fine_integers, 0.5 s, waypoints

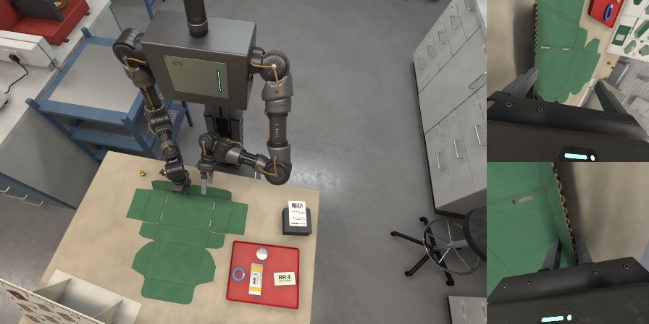R 391 -84 875, 8 0 -100, -100 -5 -8, 27. L 393 49 1004, 72 4 -70, 70 3 72, 110. Base. Camera 755 279 2036, -44 -8 -89, -19 98 0
39139,-8418,87475,-22351,21272,-820,2708,39309,4925,100366,17127,18001,7620,11000,0,0,0

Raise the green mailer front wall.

35315,-8567,87393,-22564,21470,-462,1346,39305,4994,100340,17127,18029,7628,11000,-3,1,-1
